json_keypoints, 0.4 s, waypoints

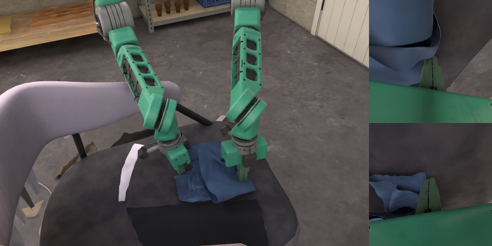R 456 -31 458, -6 15 -99, -92 -39 0, 0. L 502 138 456, 6 0 -100, -19 98 -1, 0. Base. Camera 1064 -16 1171, -76 1 -65, 6 100 -7
{"right": {"points": [463.8, -49.5, 576.4, 465.5, -27.6, 458.0, 447.1, -35.4, 458.0]}, "left": {"points": [494.8, 137.9, 576.1, 499.8, 148.2, 456.2, 503.7, 128.6, 456.4]}, "base": [0.0, 0.0, 0.000]}

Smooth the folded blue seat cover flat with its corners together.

{"right": {"points": [462.0, -50.4, 576.1, 464.2, -27.4, 457.9, 445.5, -35.3, 457.8]}, "left": {"points": [491.6, 138.2, 607.2, 495.9, 149.2, 487.3, 499.9, 128.7, 487.4]}, "base": [-0.6, 0.2, 0.000]}
